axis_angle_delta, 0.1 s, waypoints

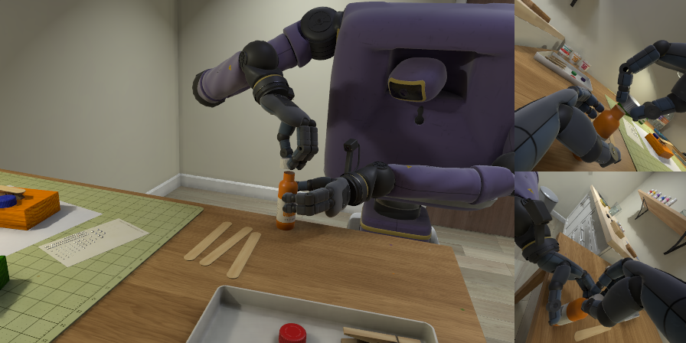R 488 -226 127, 21 1 -98, 54 83 12, 11, tips 27 23 105, 26 49 106, 7 49 106. L 489 -225 63, 25 -96 -13, -97 -25 0, 59, tips 17 -3 106, 26 -78 107, 7 -78 107. Camera 1124 -100 309, -91 -27 -30, -30 95 5

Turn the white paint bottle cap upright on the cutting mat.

right position: 0.0 0.1 -0.1; gripper: 0.0; thumb: -1.3 3.3 -1.5; index: 0.0 -2.3 -1.4; middle: 0.0 -1.3 -0.7
left position: 0.0 0.1 0.0; rotation: 0.52 0.41 0.75 0.7; gripper: 6.0; thumb: 0.0 0.0 0.0; index: 0.0 0.0 0.0; middle: 0.0 0.0 0.0
